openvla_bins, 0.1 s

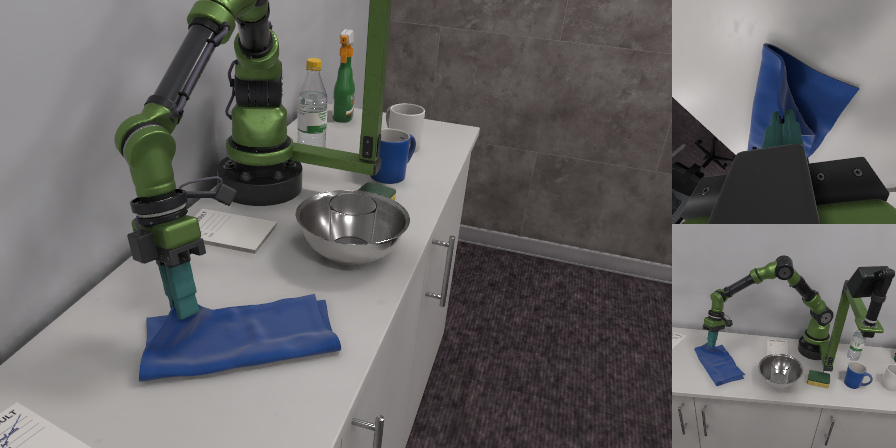R -200 108 889, 15 95 28, -66 -11 74, 4. Camera 1332, 4 -87 -48

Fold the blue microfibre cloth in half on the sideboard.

123 126 132 125 128 124 12
